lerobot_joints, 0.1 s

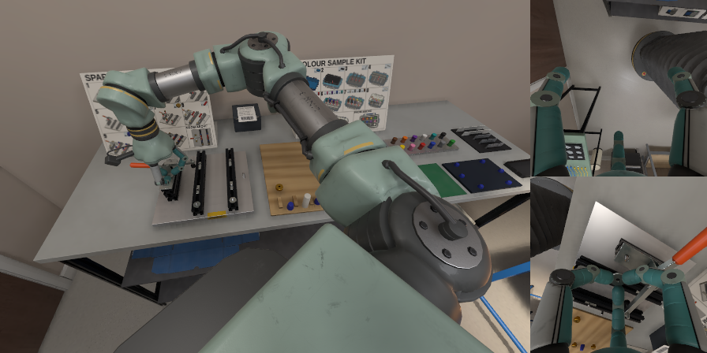R joints 101 23 -105 87 -108 96 -112, 543 -107 120, 0 0 -100, 82 -57 0, 15, tips 0 -17 132, 13 7 132, -13 7 132. L joints -3 127 24 125 -79 100 -79, 307 334 323, 0 0 -100, 0 -100 0, 142, tips 0 82 147, 71 -41 147, -71 -41 147. Torso joints 379. Base. Head -43 49. Camera 83 -51 551, 48 -45 -75, -68 -74 0
{"right_j1.pos": 101.1, "right_j2.pos": 23.4, "right_j3.pos": -105.3, "right_j4.pos": 87.1, "right_j5.pos": -108.1, "right_j6.pos": 95.7, "right_j7.pos": -112.4, "right_grip.pos": 10, "right_thumb_x.pos": 0.0, "right_thumb_y.pos": -16.5, "right_thumb_z.pos": 132.2, "right_index_x.pos": 13.1, "right_index_y.pos": 6.8, "right_index_z.pos": 131.9, "right_middle_x.pos": -13.3, "right_middle_y.pos": 7.1, "right_middle_z.pos": 131.8, "left_j1.pos": -2.5, "left_j2.pos": 127.4, "left_j3.pos": 23.9, "left_j4.pos": 124.8, "left_j5.pos": -79.4, "left_j6.pos": 100.1, "left_j7.pos": -79.5, "left_grip.pos": 100, "left_thumb_x.pos": 0.0, "left_thumb_y.pos": 82.0, "left_thumb_z.pos": 146.6, "left_index_x.pos": 71.1, "left_index_y.pos": -41.0, "left_index_z.pos": 146.5, "left_middle_x.pos": -71.1, "left_middle_y.pos": -41.0, "left_middle_z.pos": 146.5, "t1.pos": 379.1, "forward.pos": 0.0, "left.pos": 0.0, "turn_left.pos": 0.0, "pan.pos": -42.6, "tilt.pos": 48.8}

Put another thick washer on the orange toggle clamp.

{"right_j1.pos": 99.7, "right_j2.pos": 19.9, "right_j3.pos": -105.6, "right_j4.pos": 81.9, "right_j5.pos": -107.8, "right_j6.pos": 94.8, "right_j7.pos": -115.9, "right_grip.pos": 0, "right_thumb_x.pos": 0.0, "right_thumb_y.pos": -14.1, "right_thumb_z.pos": 130.9, "right_index_x.pos": 10.5, "right_index_y.pos": 5.0, "right_index_z.pos": 130.4, "right_middle_x.pos": -11.3, "right_middle_y.pos": 5.3, "right_middle_z.pos": 130.6, "left_j1.pos": -2.5, "left_j2.pos": 127.4, "left_j3.pos": 23.9, "left_j4.pos": 124.8, "left_j5.pos": -79.3, "left_j6.pos": 100.1, "left_j7.pos": -79.4, "left_grip.pos": 100, "left_thumb_x.pos": 0.0, "left_thumb_y.pos": 82.0, "left_thumb_z.pos": 146.6, "left_index_x.pos": 71.1, "left_index_y.pos": -41.0, "left_index_z.pos": 146.5, "left_middle_x.pos": -71.1, "left_middle_y.pos": -41.0, "left_middle_z.pos": 146.5, "t1.pos": 379.1, "forward.pos": 0.0, "left.pos": 0.1, "turn_left.pos": 0.0, "pan.pos": -42.6, "tilt.pos": 48.8}
